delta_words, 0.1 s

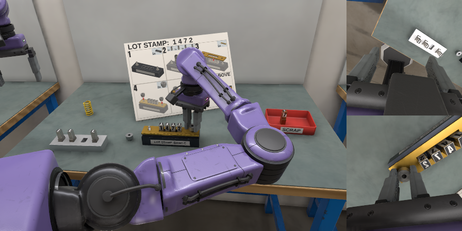R 37 453 682, -1 100 -1, -83 0 55, 24. L -474 270 702, 0 100 0, 97 0 25, 94. Camera 519, -3 52 86, 100 5 0

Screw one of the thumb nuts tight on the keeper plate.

R right 0 tipaway 0 open 14 L right 0
